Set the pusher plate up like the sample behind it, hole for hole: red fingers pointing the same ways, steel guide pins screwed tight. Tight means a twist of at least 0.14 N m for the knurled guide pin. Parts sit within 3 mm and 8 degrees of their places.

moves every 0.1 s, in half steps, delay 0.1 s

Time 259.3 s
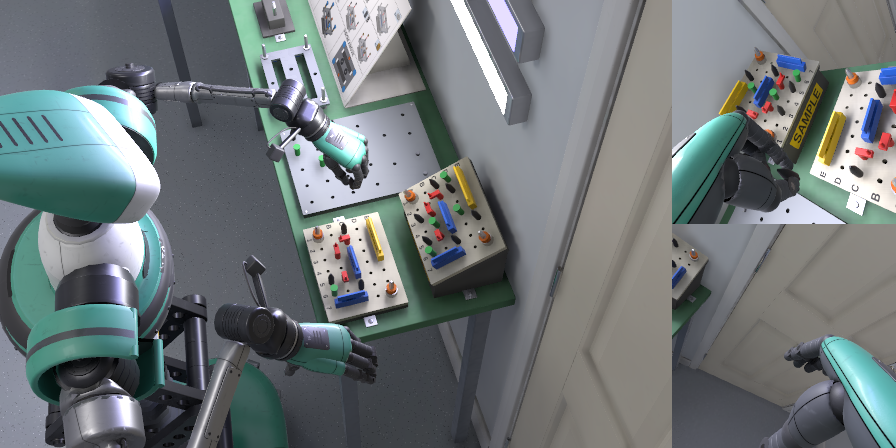C558 R479835389500600500599500514096t515488623i521606624m504606625r487607622l472604602e422810309 L488890509512599502411510543000t515464625i516442626m506457569r490459561l478460555e380858547

L556530377497500508500t502492497i501508497r500499498e592556432
L553544384497500508500m500500498
L543564404497500508500l501499499
L531576430497500508500t501492498i501507498r500500499
L516568462
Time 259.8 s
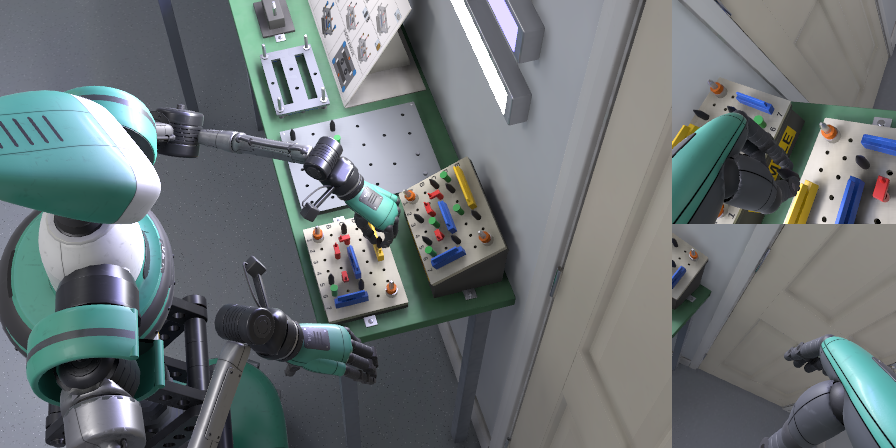C558 R479835389500600500599500514096t515488623i521606624m504606625r487607622l472604602e422810309 L500901482505600499410505543000t515464624i516443626m506456566r490458559l479459553e402871530

L507548485
L500526497
Lt501495498i501506498
L500502500m500500501r500500501l500501501
hold
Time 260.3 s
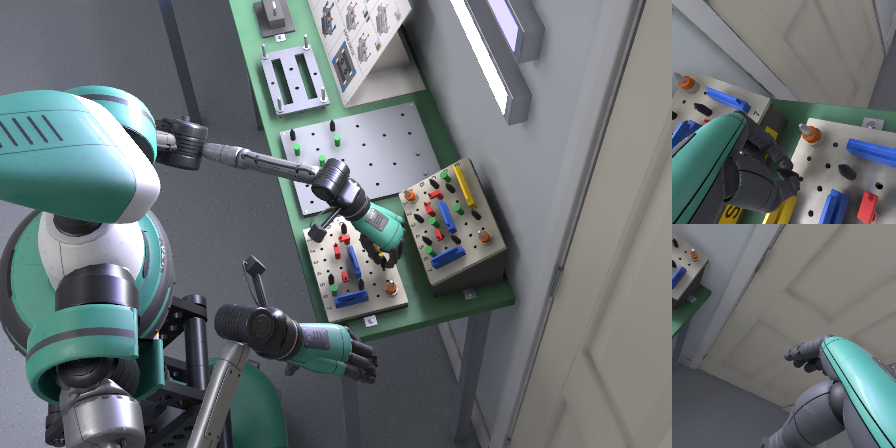C558 R479835389500600500599500514096t515488623i521606624m504606625r487607622l472604602e422810309 L502910478504600499410504543000t515464624i516442626m506456566r490458559l479459553e403874525

Li500505499
L500502500
L498504499497500498500
L498506499
L500506500
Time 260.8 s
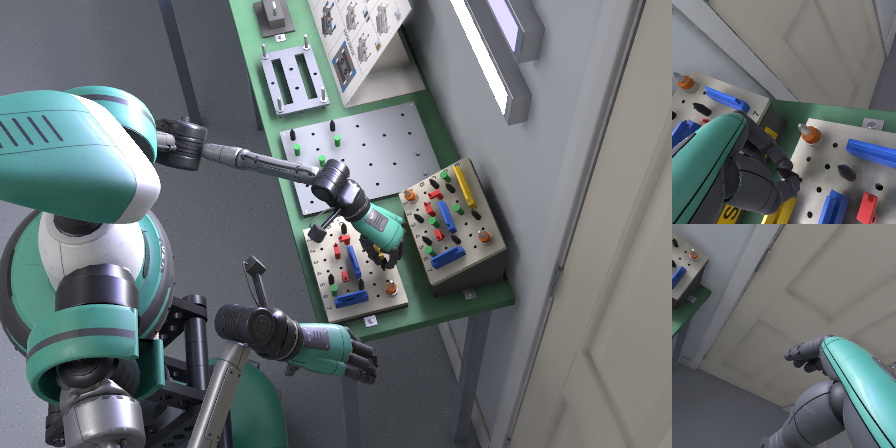C558 R479835389500600500599500514096t515488623i521606624m504606625r487607622l472604602e422810309 L502910478505600497410505543001t515465624i516442626m506456567r490458559l479460554e403874525

hold
L500504500
L500506500
L500510500
L500510500
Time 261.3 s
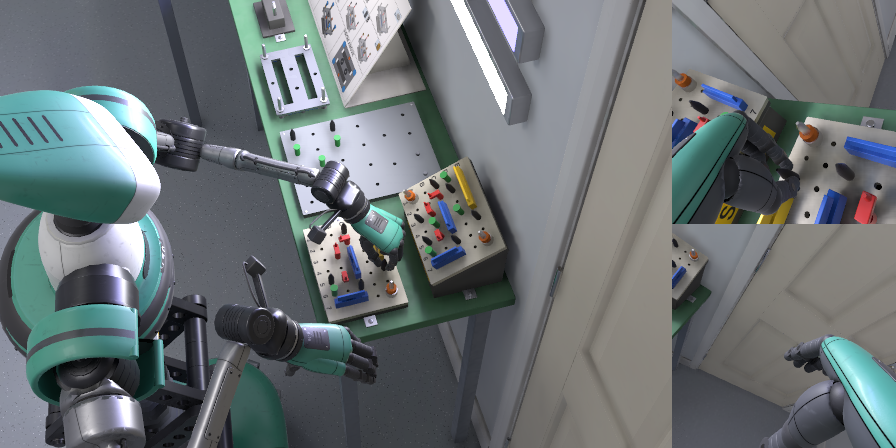C558 R479835389500600500599500514096t515488623i521606624m504606625r487607622l472604602e422810309 L502912478505600497410505543001t516465624i516442626m506456567r490458559l479460554e402875525

L500508500
hold
hold
L500500500
hold
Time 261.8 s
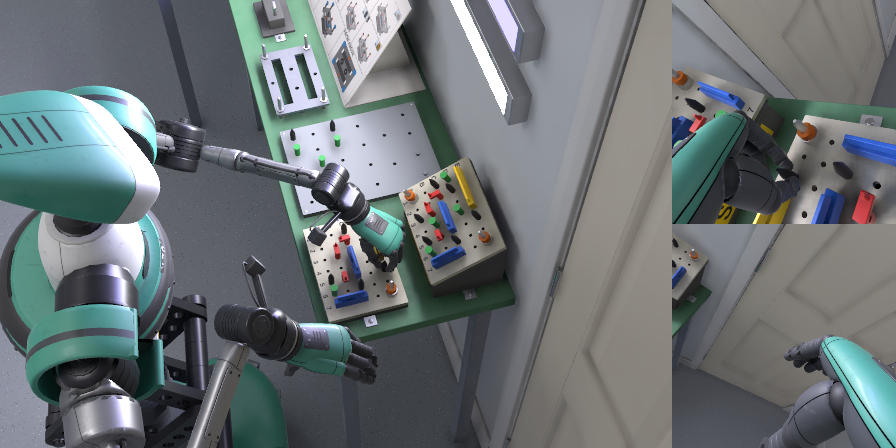C558 R479835389500600500599500514096t515488623i521606624m504606625r487607622l472604602e422810309 L502913478505600497410506543001t516465624i516442626m506456567r490458559l479460554e402875525

hold
Lt500495499i501506498m500500501r500501501l500500501
hold
hold
L500500500500502500500t500496499i501503499
L499500502500504500500t500499500i500501500
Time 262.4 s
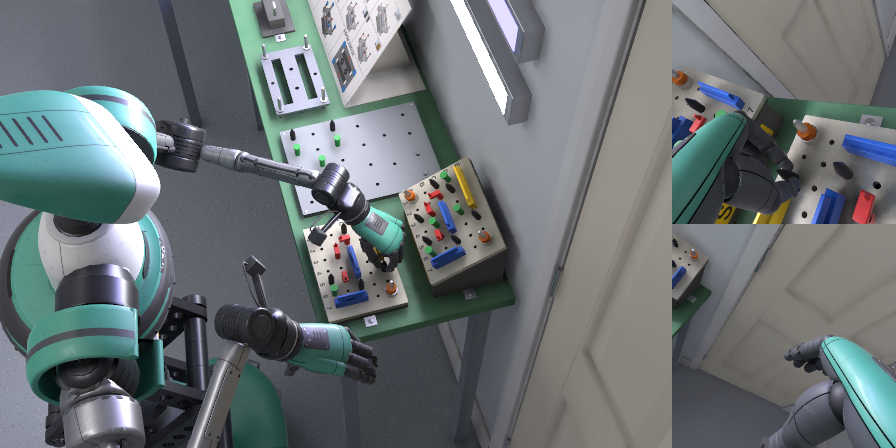C558 R479835389500600500599500514096t515488623i521606624m504606625r487607622l472604602e422810309 L502913478505600497410505543001t515465625i516443626m506456568r490459560l478460555e402875525

Lt500501500i500499500
Li499498500
L500498500t500502500
L500496500t500503500i499497500m500500499
L500482500t500505500i499494500m500500501r500500501l500500501
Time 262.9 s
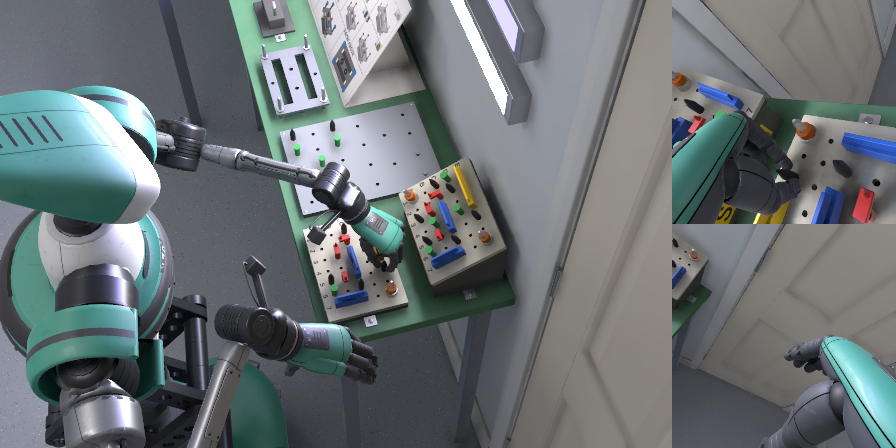C558 R479835389500600500599500514096t515488623i521606624m504606625r487607622l472604602e422810309 L502913478505600497411505544003t515467625i516441626m506456568r490459560l478460555e402875525

L499466502t500503500m500501503r500500502l500501502
L497454508i500497500m500502504r500500503l501501503
L491454518500502503500m500501504
L479468547498506509500t500501500i500499500r500500502
L465484579497510510500m500500502r500500502l500500502
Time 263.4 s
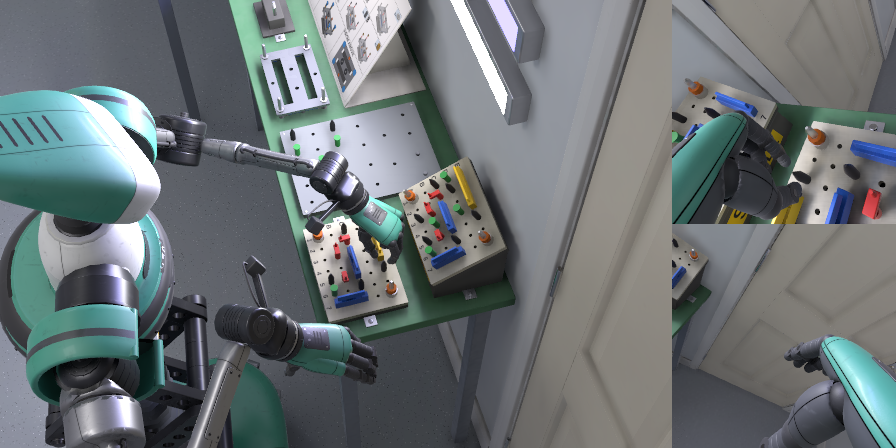C558 R479835389500600500599500514096t515488623i521606624m504606625r487607622l472604602e422810309 L501905480504600497411505545009t515470625i515436626m506457572r490459563l479461558e403873528

L454496606496516512500m500499502
L449500617496520512500
L446500620498522509500r500501501
L446500620499522504500
L445500619499522502500e448460538
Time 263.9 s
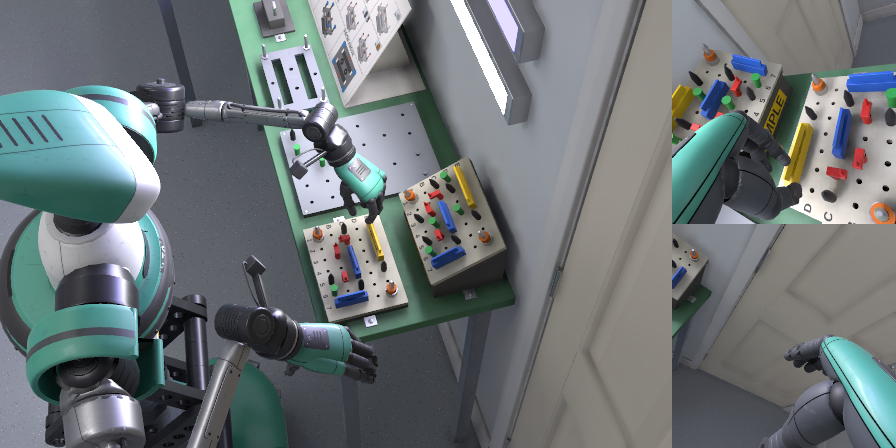C558 R479835389500600500599500514096t515488623i521606624m504606625r487607622l472604602e422810309 L489903505495600495418499557011t515471625i515435626m507456574r490459565l479461559e392863542

L445500619498522499500
L445502619501524496500
L446502617502522491500
L450504602503516490500
L458510581504508491500
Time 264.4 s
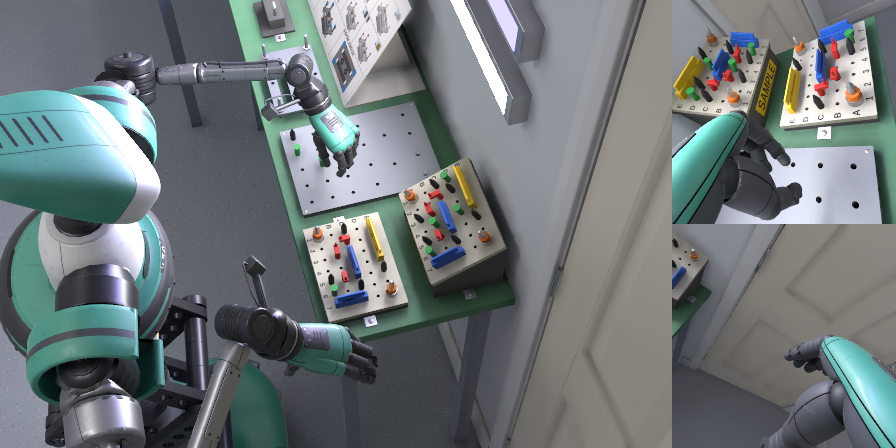C558 R479835389500600500599500514096t515488623i521606624m504606625r487607622l472604602e422810309 L476903534498600496430501572011t515471625i515435626m507456574r490460566l479461560e379853550

L476520547504504495500
L491528518
L500520503
L500510500500500500500
L500500500
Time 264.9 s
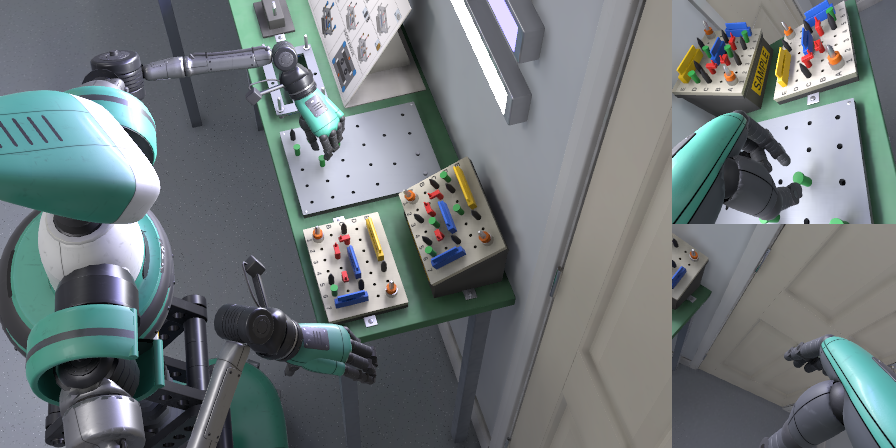C558 R479835389500600500599500514096t515488623i521606624m504606625r487607622l472604602e422810309 L470907545502600498434503575011t515471625i515435626m507456574r490460566l479461560e374853550

hold
hold
L500500500
L500506500
L500518500
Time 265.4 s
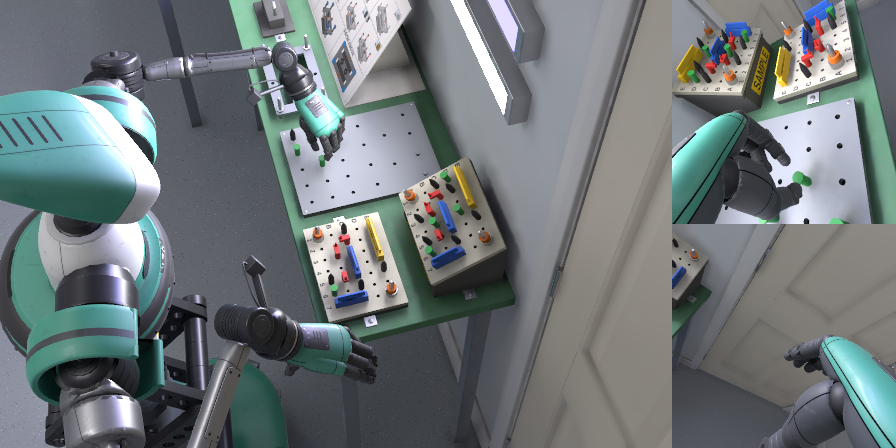C558 R479835389500600500599500514096t515488623i521606624m504606625r487607622l472604602e422810309 L470907545503600498434503575011t515471625i515435626m507456574r490460566l479461560e374853550

L500526500t500494500i501507500
L500524500
L500516500t500494500i501508500
Lt500499500i501506500
L500502500t500495498i500507498m500500499
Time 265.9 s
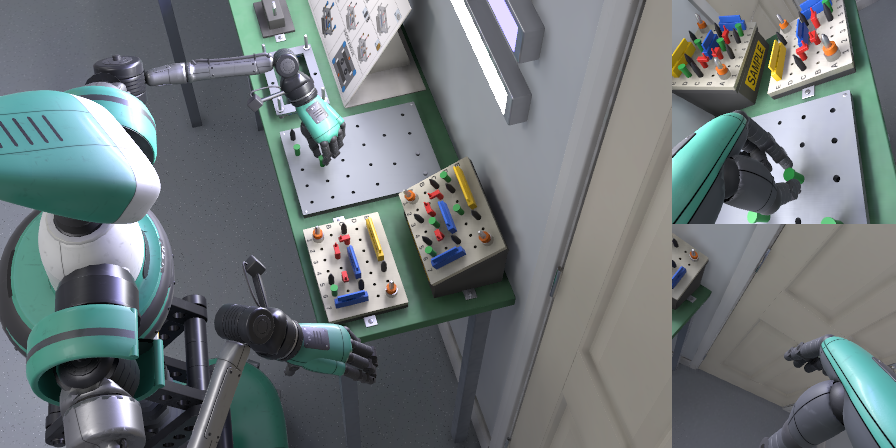C558 R479835389500600500599500514096t515488623i521606624m504606625r487607622l472604602e422810309 L470912545503600498434503575004t515467625i516440627m507456574r490460566l479461560e375855549

Lt501492497i501509496m500500497r500500497l500500497
Li501507497l501500497
L500492500t501490498i502509498m500500497r500500497
L500478500m500500497r500500497l501499498
L500460500i501510497m500500497l500500498
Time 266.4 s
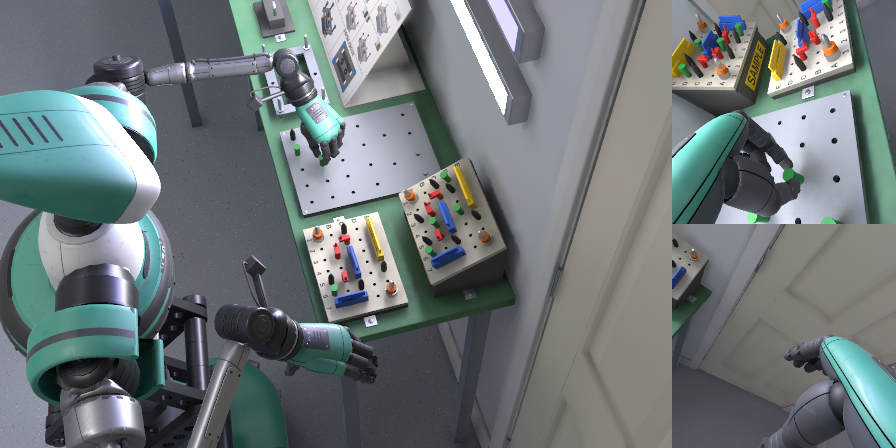C558 R479835389500600500599500514096t515488623i521606624m504606625r487607622l472604602e422810309 L470911545503600498434503575003t515466624i516441626m507456571r491460563l479461557e375855549

L501446496
L508448476500500497500m500500497r499499498l500500498
L518464443502500491500
L531482410503500490500
L540494385503500490500m500500498r500499499l500499499
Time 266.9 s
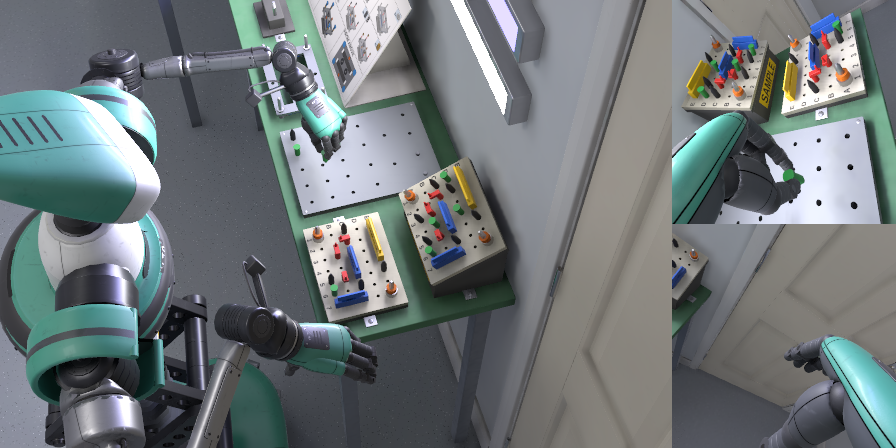C558 R479835389500600500599500514096t515488623i521606624m504606625r487607622l472604602e422810309 L473901538506600499434505575003t515467625i516442626m507456567r490459560l479460554e374852550

L547496372503500490500
L549498366
L549498366498500499500
L549500366498500503500
L550506372497500508500
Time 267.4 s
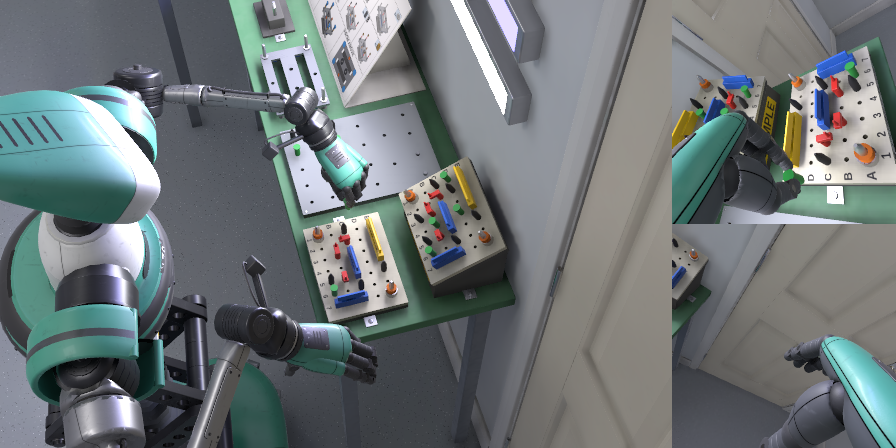C558 R479835389500600500599500514096t515488623i521606624m504606625r487607622l472604602e422810309 L485901506510599500434506575003t515467625i516442626m507456565r490459559l478459553e383859546

L547516382497500510500
L535526411497500510500
L520530447498500506500
L507526478498500503500
hold
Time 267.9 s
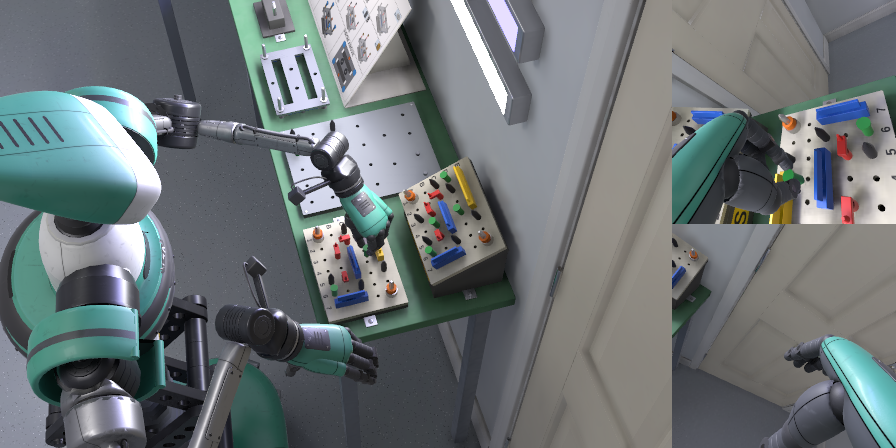C558 R479835389500600500599500514096t515488623i521606624m504606625r487607622l472604602e422810309 L494906483502600499433503575003t515467625i516442626m507456565r490459559l478459553e401869534

hold
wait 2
L500500500
L500502500
L501504498
L500506497
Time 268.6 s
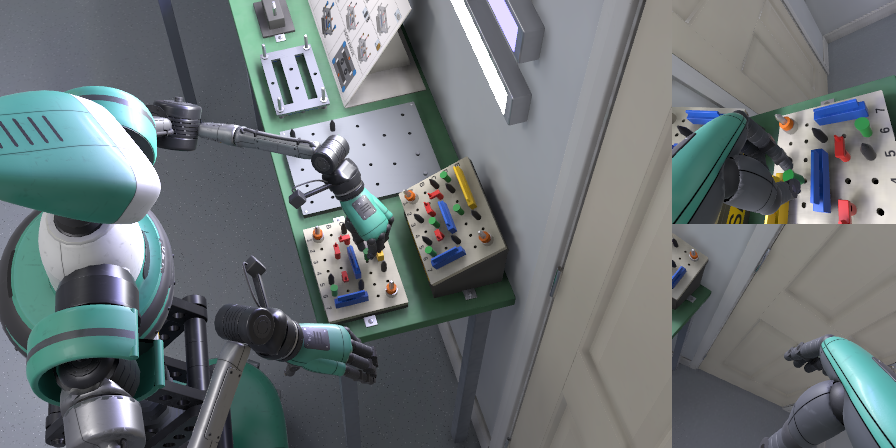C558 R479835389500600500599500514096t515488623i521606624m504606625r487607622l472604602e422810309 L493907483502600498434503575003t515467625i516442626m507456565r490459559l478459553e401869533

L500504500
L500504500
L500506500
L500510500
L500512500
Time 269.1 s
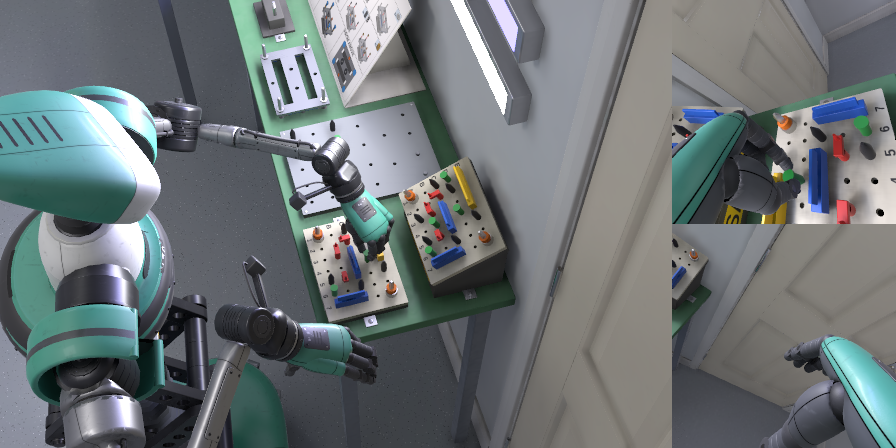C558 R479835389500600500599500514096t515488623i521606624m504606625r487607622l472604602e422810309 L494909483502600498434503575003t515467625i516442626m507456565r490459559l478459553e401870533

L500508500
L498504499
hold
hold
hold
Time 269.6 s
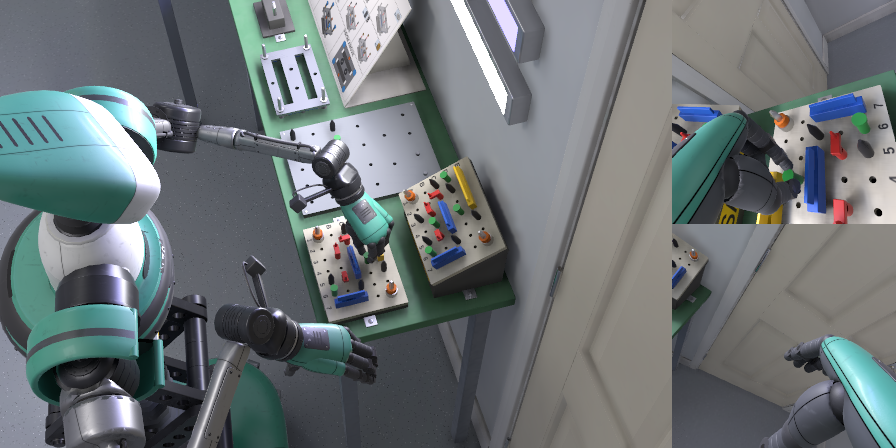C558 R479835389500600500599500514096t515488623i521606624m504606625r487607622l472604602e422810309 L494910483502600498433503575003t515467625i516442626m507456565r490459559l478459553e400870533

Lt501495499i501504499
L500500500499502502500t500501500i500501500
Li500499500
Lt500502500i500499500
L499500502t500502500i500498500
L499496502t500503500i499497500
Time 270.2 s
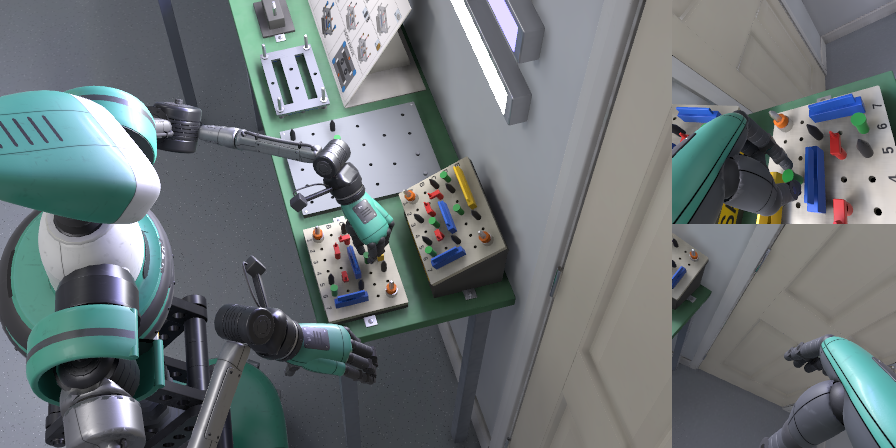C558 R479835389500600500599500514096t515488623i521606624m504606625r487607622l472604602e422810309 L493910483502600497434503575005t515469625i516441626m507456565r490459559l478459553e401870533

L499482502t500505499i499493499m500500502r500500502l500500502
L498468506t500499499i500499499m500499504l501502503
L489464524499500502500t500499499i500498499m500500504l501502503
L477470550498496506500m499499504r500500502l501502503
L463482582498490509500m499500502r500500502l500500502
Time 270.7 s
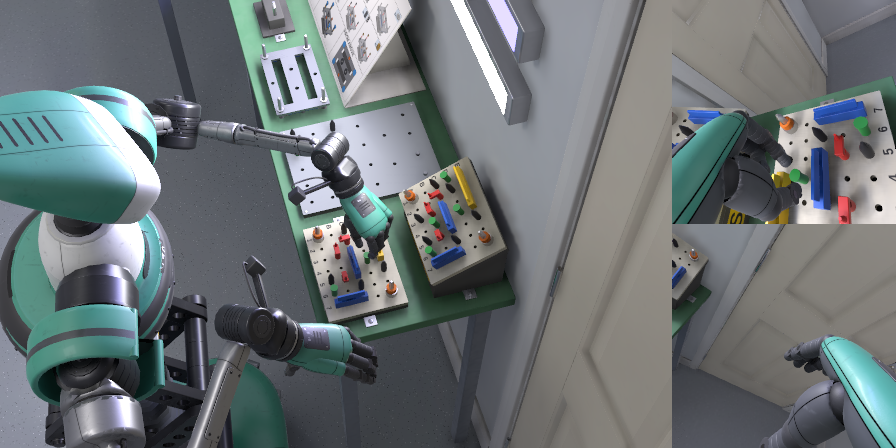C558 R479835389500600500599500514096t515488623i521606624m504606625r487607622l472604602e422810309 L492905485501600497434503575010t515471624i515437625m507455569r490459561l479461556e400868535

L450492608499486512500m500500502r500500502l500500502e439468544
L443498620499482512500m500500502r500500502
L442500622498480509500r500500502l500500502
L442502619501480506500m500500502r500500502
L442500619502482504500
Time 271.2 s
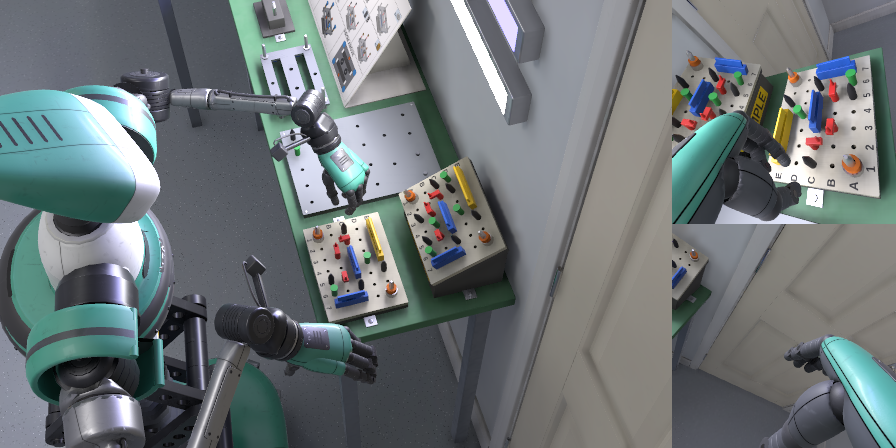C558 R479835389500600500599500514096t515488623i521606624m504606625r487607622l472604602e422810309 L480903511494600495425499566010t515470624i515436625m506455572r490459564l479461559e384859546

L442500619504480501500r500501501e425460519
L442500619504480498500m500501501r500501501e428476503
L442502619504480495500e431494488
L441500621504480495500
L441506616505484494500
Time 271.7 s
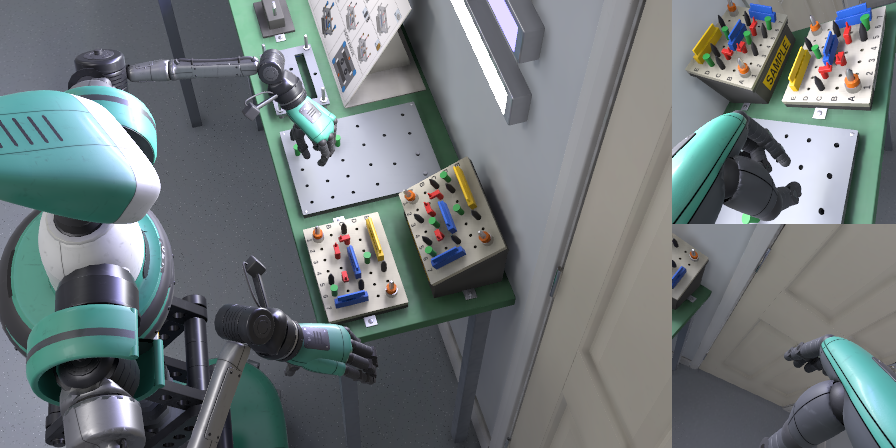C558 R479835389500600500599500514096t515488623i521606624m504606625r487607622l472604602e422810309 L466903541497600496415499552009t515470624i515436625m506456574r490460566l479461560e365851549

L444510606504488491500
L459518577503492492500
L476524545502496497500
L491518518
hold
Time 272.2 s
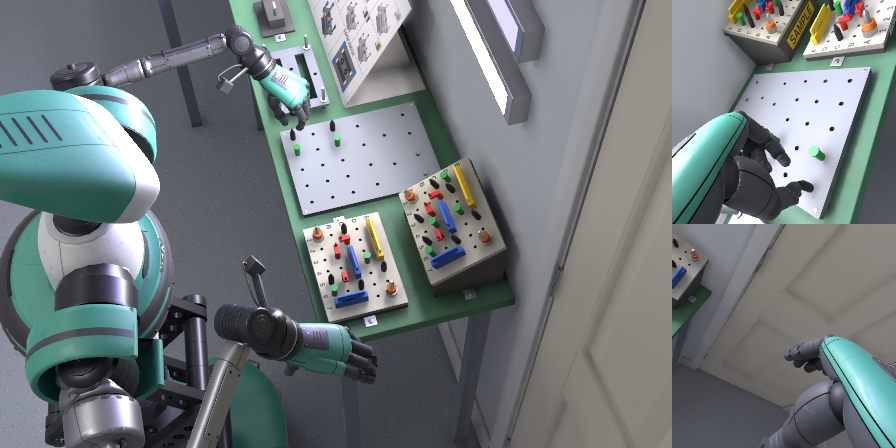C558 R479835389500600500599500514096t515488623i521606624m504606625r487607622l472604602e422810309 L454906563503600498410504544009t515470624i515436625m506456574r490460566l479461560e356854544

hold
hold
L500512500
L500526500
L500534500
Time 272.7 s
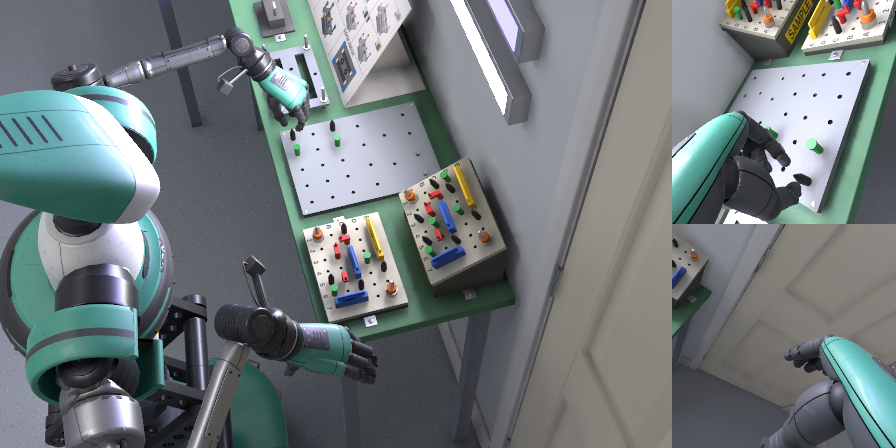C558 R479835389500600500599500514096t515488623i521606624m504606625r487607622l472604602e422810309 L454908564503600499410503544009t515470624i515436625m506456574r490460566l479461560e356854544

L501532498t500498500i500502500
L500526500t500496500i500504500
L498520499
L500510500t500497500i500504500
Lt500497500i501504500
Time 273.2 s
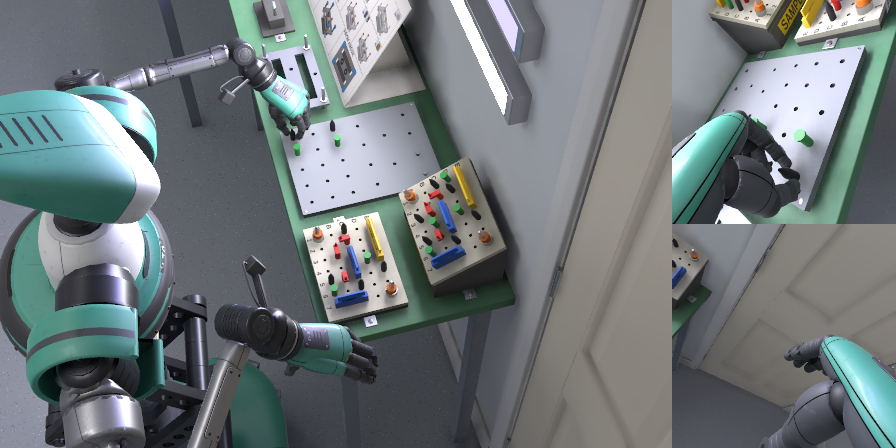C558 R479835389500600500599500514096t515488623i521606624m504606625r487607622l472604602e422810309 L454915564503600499410503544004t515467624i515439625m506457574r490460566l479461560e357857542

Lt500497500i501504500
Lt500499500i500501500
Lt500497499i500504499r500500499l500500499
Lt501495498i501506498m500500497r500500497l501500498
Li501506498l501500497
Lt500494498i501507498m500500497r500500497
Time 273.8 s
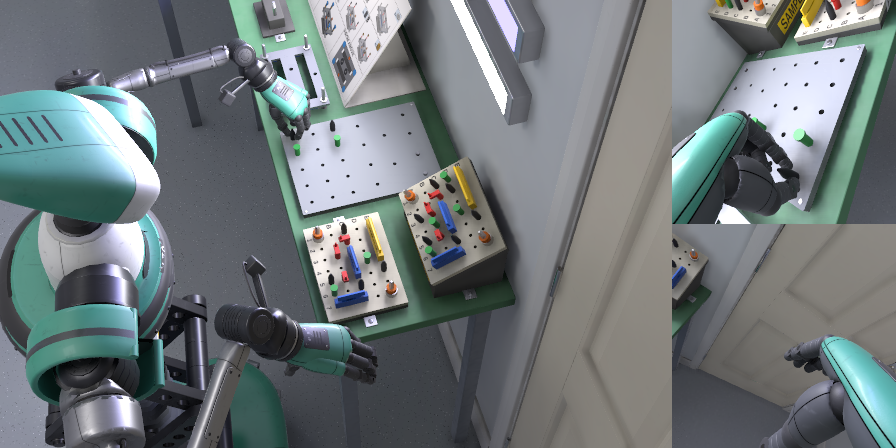C558 R479835389500600500599500514096t515488623i521606624m504606625r487607622l472604602e422810309 L454915564503600499410503544001t515465624i516442625m506456572r490460564l479461558e358857542

L500496500m500500497r500500497l500500497
L500484500m500500497r500500497
L500466500i501506498m500500497r500500497l500499498
L500442497
L501426488501500498500m500500497r500499498l500499499
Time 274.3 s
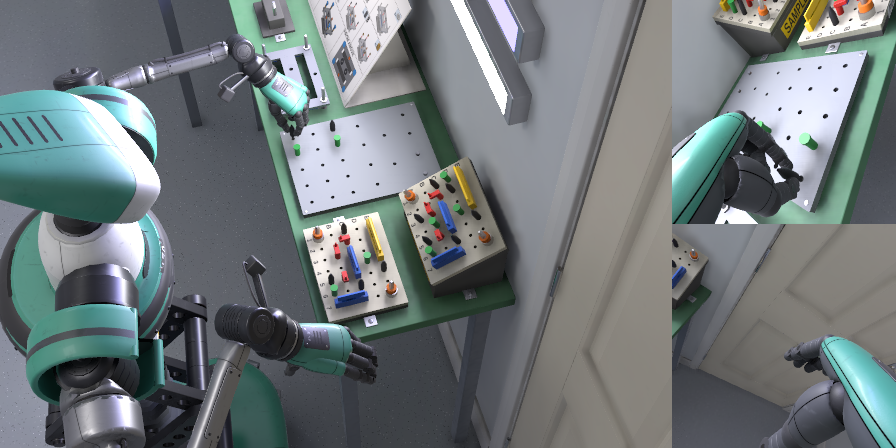C558 R479835389500600500599500514096t515488623i521606624m504606625r487607622l472604602e422810309 L454911564503600499410503544001t515465624i516443625m507456568r490460560l479461555e357856543

L509430459502500494500e480488500
L515446424502500491500e476498489
L523466391500500490500t501493499r499499499l500499499e476508482
L527482375503500490500e483510482
L529494363502500491500
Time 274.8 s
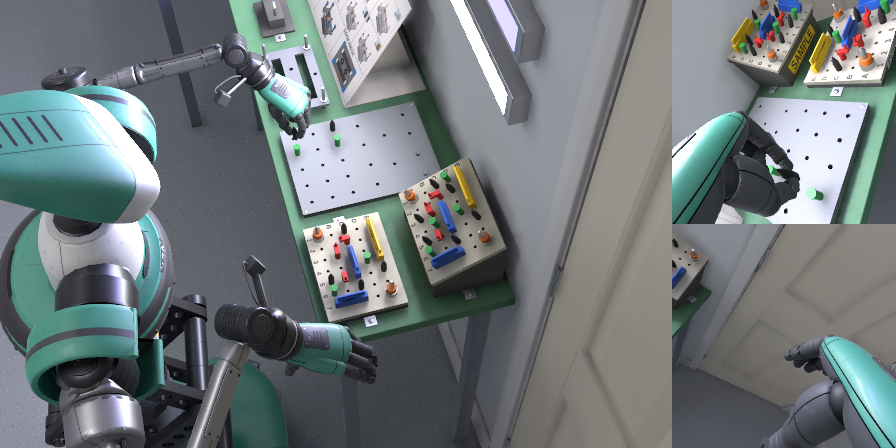C558 R479835389500600500599500514096t515488623i521606624m504606625r487607622l472604602e422810309 L458897547509600501410508544001t515465624i516443625m507456566r490459558l478459553e352854541

L530498362
L532498363
L533498364
L533498364498500503500
L533502364497500508500e580544493
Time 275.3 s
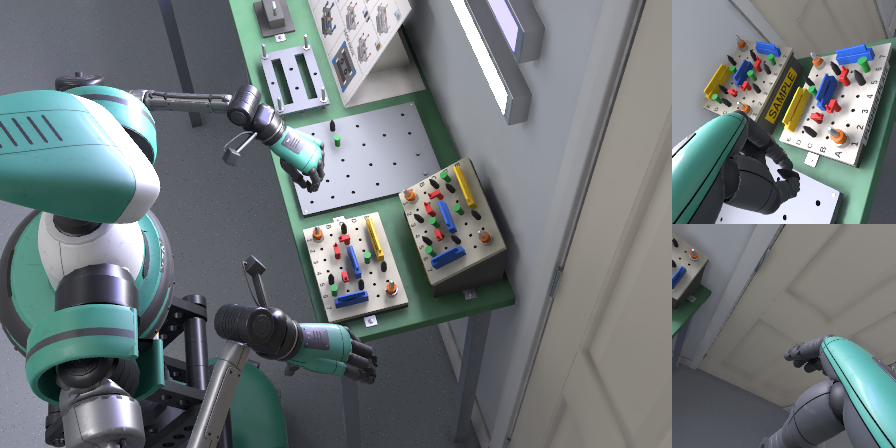C558 R479835389500600500599500514096t515488623i521606624m504606625r487607622l472604602e422810309 L466897512512599502410510543001t515465624i516443625m507456566r490459558l478459553e356858541

L531510373497500510500e587558476
L529520386497500510500
L519540422497500508500
L510554457496500505500
L503556487
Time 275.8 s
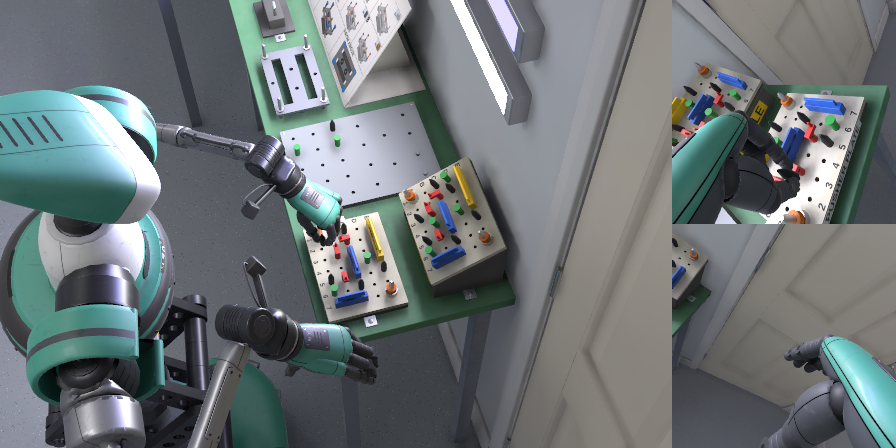C558 R479835389500600500599500514096t515488623i521606624m504606625r487607622l472604602e422810309 L472903485504600500410503543001t515465624i516443625m507456566r490459558l478459553e375870535

L498544499
L499526502
hold
hold
hold
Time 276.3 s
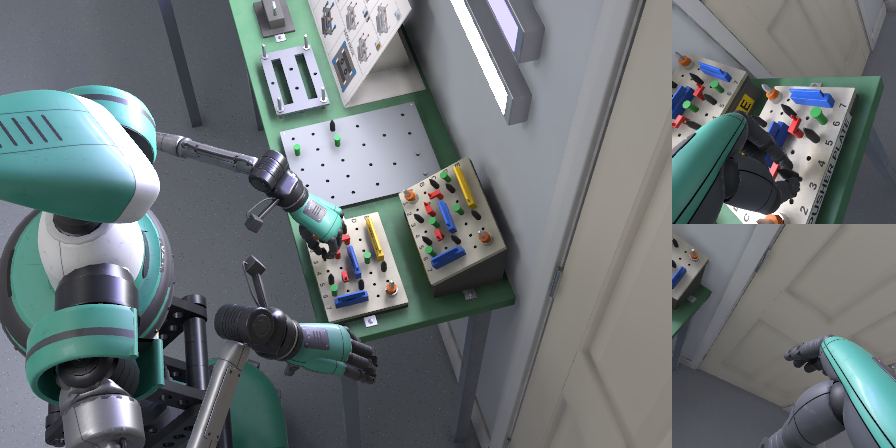C558 R479835389500600500599500514096t515488623i521606624m504606625r487607622l472604602e422810309 L472910484503600499410503543001t515465624i516443625m507456566r490459558l478459553e374872533

hold
L500502500
L500504500500500503500
L501504498
L501504498
L500504500
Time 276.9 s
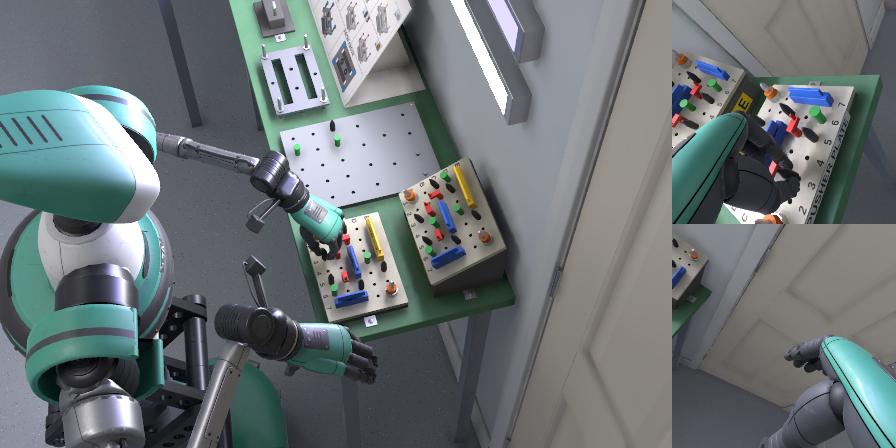C558 R479835389500600500599500514096t515488623i521606624m504606625r487607622l472604602e422810309 L472911484502600499410502543001t515465624i516443625m507456566r490459558l478459553e375872533

L499504502
L499506502t502493498i500505499r500499500
L500508500
L500510500
hold
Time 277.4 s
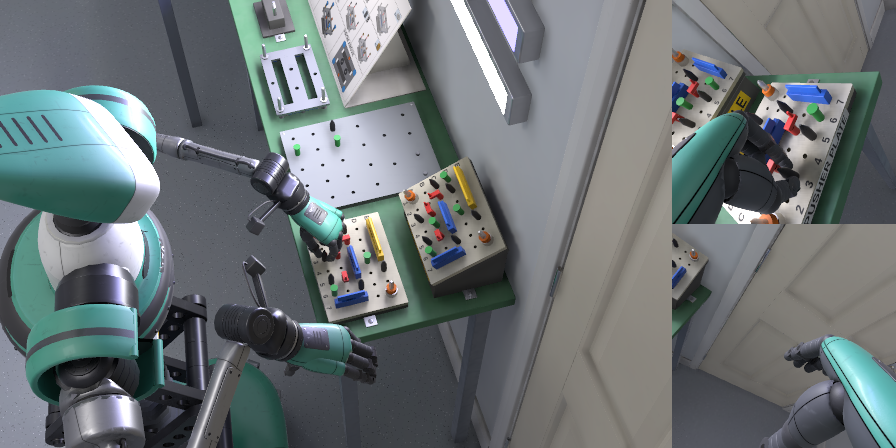C558 R479835389500600500599500514096t515488623i521606624m504606625r487607622l472604602e422810309 L472913484502600499410502543000t516464624i516442626m507456566r490458558l478459553e374872532

L500504500
L500500500
hold
hold
hold
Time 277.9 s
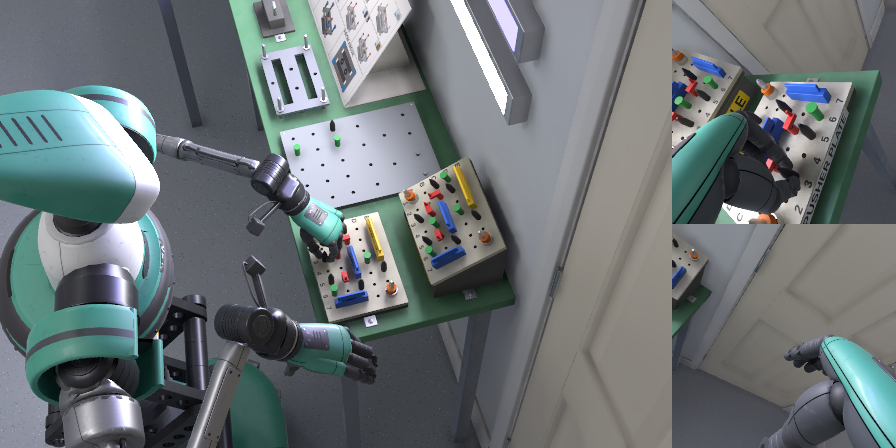C558 R479835389500600500599500514096t515488623i521606624m504606625r487607622l472604602e422810309 L472913484502600499410502543000t516464624i516442626m507456565r490458558l478459553e374872532

Lt500495498i501507497
hold
Lt500496499i501505499
L500498500500502500500t500498500i500501500
L500498500500504500500t500499500i500499501
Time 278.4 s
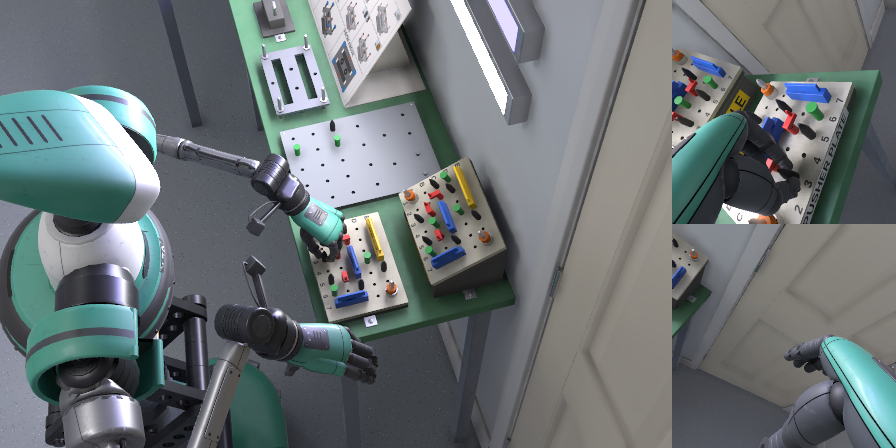C558 R479835389500600500599500514096t515488623i521606624m504606625r487607622l472604602e422810309 L472913484502600499410502543001t516465624i516442626m507456565r490458558l478459553e374872532

Lt500501500i499498500
L500500500t500502500i499498500
Lt500503500i499497500
L500496500t500504500i499494500m500500501r500500501l500500501
L499480502t500503500i500496500m500500502r500500503l500501504
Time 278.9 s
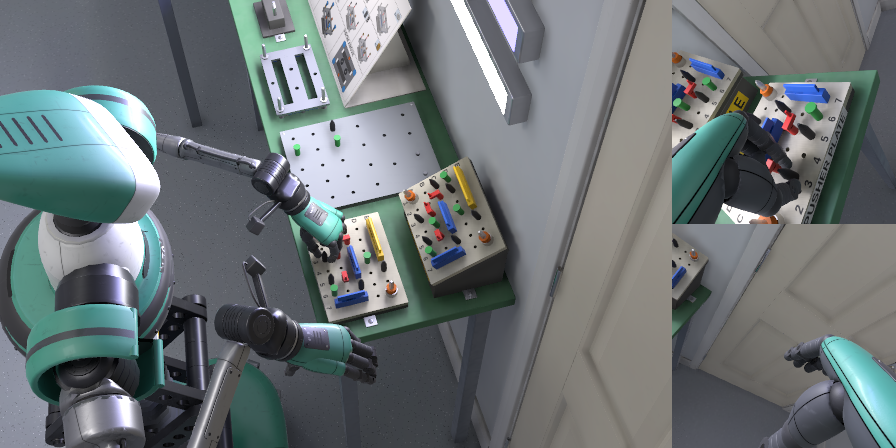C558 R479835389500600500599500514096t515488623i521606624m504606625r487607622l472604602e422810309 L472913484502600499410502544005t516468625i515439626m507456566r490458558l478459553e374872533

L499462502i500498499r500499504
L498448506m500502504r500502505l500500503
L497444518500500503500t500501500i500499500m500502504l500500502
L490460553498502509500m500501504r500502503
L481478591496504512500r500500502
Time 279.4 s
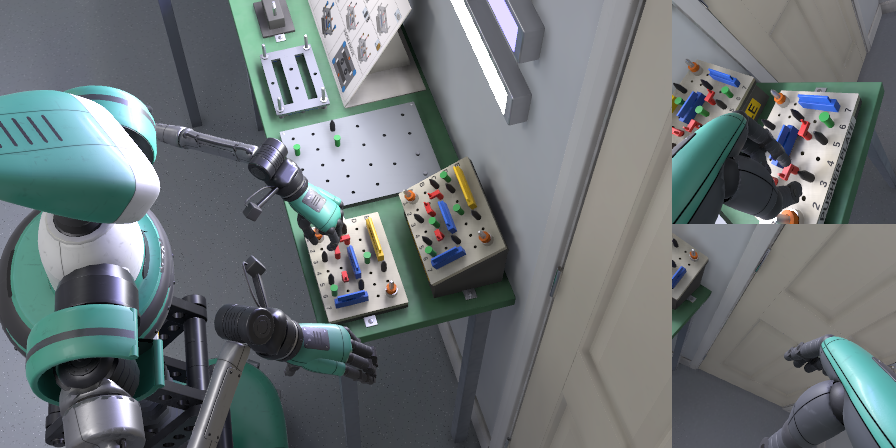C558 R479835389500600500599500514096t515488623i521606624m504606625r487607622l472604602e422810309 L472903487501600499410501545009t516470624i515435626m507458570r490460564l478460558e376870535

L475492619496506512500t500501500m500499502r500500502l501500501e459442547
L472498632496506509500e455446536
L471500637498508506500m499499502e455456523
L471500637499508502500l500501501e457468513
L470500635501508498500e460480502
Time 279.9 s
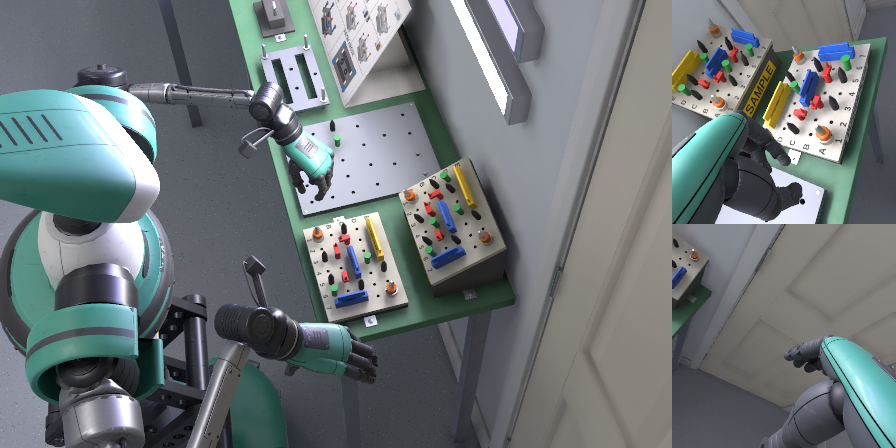C558 R479835389500600500599500514096t515488623i521606624m504606625r487607622l472604602e422810309 L465901518494600496413496550010t515471624i515435626m506457573r490460566l479460559e366857545

L468504634502508494500
L469512630503506490500l501500500
L470522618504506488500
L478532581504504491500
L487534543502502494500
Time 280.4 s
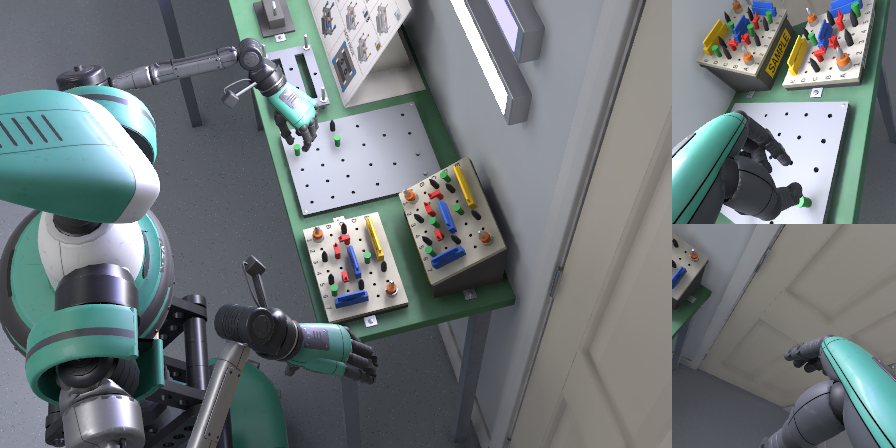C558 R479835389500600500599500514096t515488623i521606624m504606625r487607622l472604602e422810309 L458903550502600498416503555010t515471624i515435626m506457574r490460566l479461559e358856544

L496524515501500498500
hold
hold
hold
L500512500
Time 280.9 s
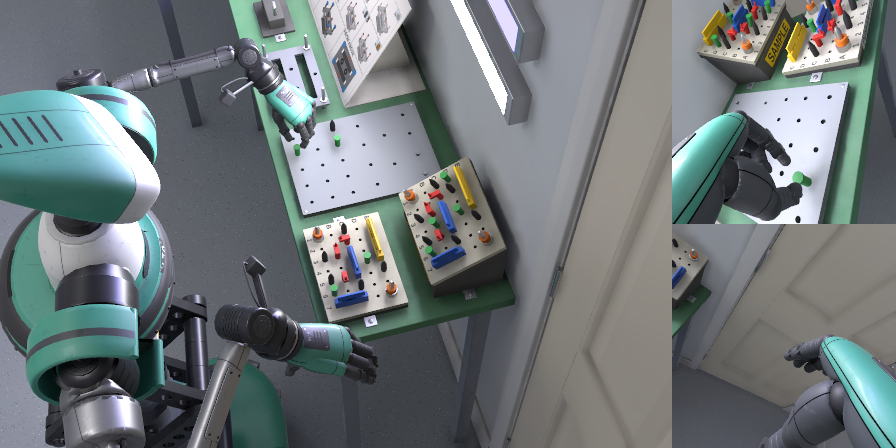C558 R479835389500600500599500514096t515488623i521606624m504606625r487607622l472604602e422810309 L457907553503600498417504555010t516471624i515435626m506457574r490460566l479461559e358857543

L500524500t499497500i500505500
L500526500t499495500i500507500
L500518500i500507500
L500510500t500495500i501507500
Lt501498500i501504499
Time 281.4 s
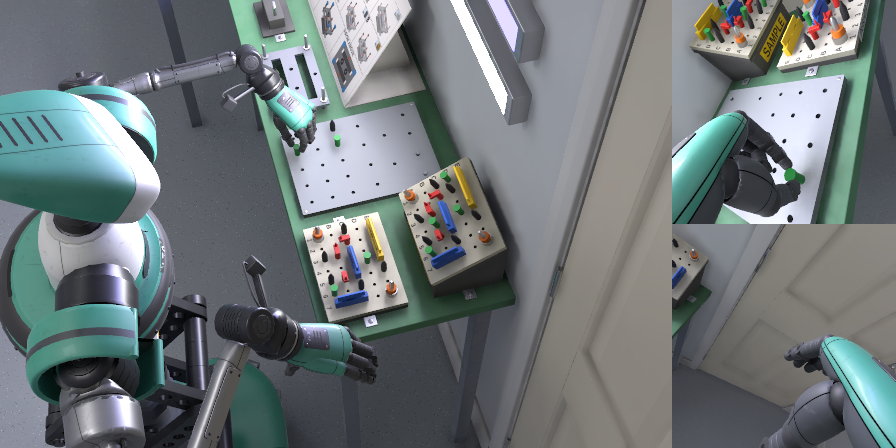C558 R479835389500600500599500514096t515488623i521606624m504606625r487607622l472604602e422810309 L457912553503600498417503555004t515468625i515440626m506457574r490460566l479461559e359858542

Lt501494498i501507497m500500499r500500498l500500499
Lt501494498i501506497m501500497r500500497l500500497
L500498500t501492497i501506498
L500484500m500500497r500500497
L498468499m500500497r500500497l501499498
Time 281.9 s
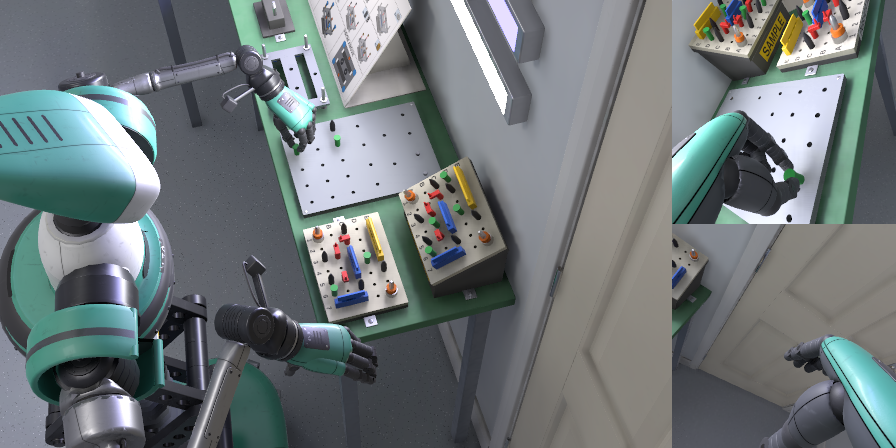C558 R479835389500600500599500514096t515488623i521606624m504606625r487607622l472604602e422810309 L457912553503600498417503555000t515465624i516444625m507457571r490460563l479461557e359858542

L500446497t500495499i501507498m500500497l501499498
L502434491501500498500i501508498m500500497r500500497l500499498
L510440467501500496500
L519456436500500493500t501493498i501507498m500499498r500499498l500499498
L530476402503500490500
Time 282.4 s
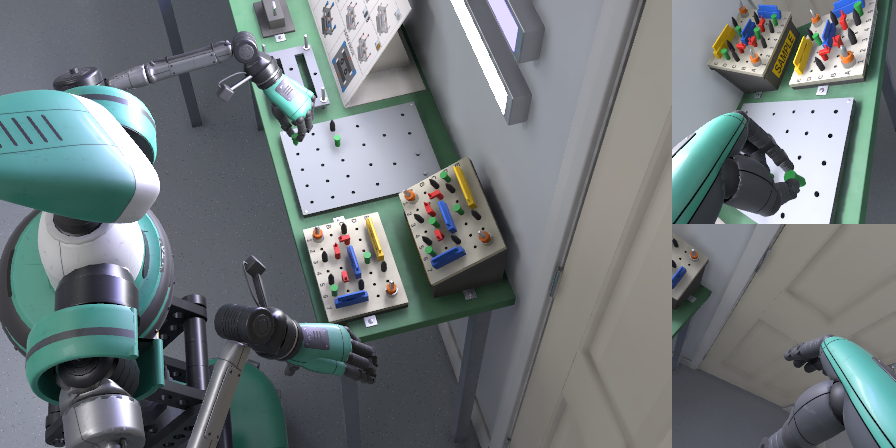C558 R479835389500600500599500514096t515488623i521606624m504606625r487607622l472604602e422810309 L458899549505600499417505555001t514466624i516444626m506456567r490460560l478459554e357856543

L537490379503500490500e499508494
L541496368502500491500m500500499r500499499
L542498366500500493500
L543498367
L543500367500500500500e565530497
